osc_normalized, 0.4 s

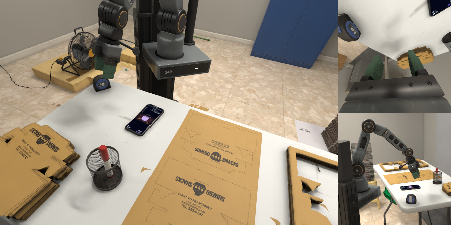R 311 -352 167, 13 -31 -94, 96 29 4, 62. Camera 946 -367 514, -68 31 -66, 35 93 7

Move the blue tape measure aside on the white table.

[-0.534, -0.017, -0.221, 0.063, 0.049, -0.055, -0.31]
